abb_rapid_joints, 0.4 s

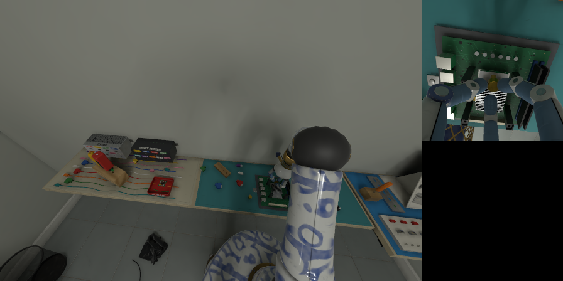R joints -21 36 -23 107 21 41 80, 508 26 63, 0 0 -100, -6 -100 0, 16, tips 0 -17 146, 14 8 145, -14 5 145. Torso joints 579. Base. Head 25 45. Camera 14 186 754, 64 30 -71, 42 -91 0
MoveAbsJ [-21.4,36.5,-23.1,107.3,21.0,40.7,79.7], vmax, fine, tool0;
g_MoveTo 15.8;
Set_thumb [0.0,-16.6,145.9];
Set_index [14.0,7.8,145.5];
Set_middle [-14.2,5.0,144.9];
Set_torso [579.4];
Set_base [0.0,0.0,0.0];
Set_head [25.1,45.1];

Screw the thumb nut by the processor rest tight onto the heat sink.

MoveAbsJ [-11.1,34.7,-10.2,107.1,9.1,39.1,36.7], vmax, fine, tool0;
g_MoveTo 21.4;
Set_thumb [0.0,-18.8,147.0];
Set_index [16.1,9.3,146.5];
Set_middle [-16.0,8.3,146.1];
Set_base [0.0,-0.1,0.0];
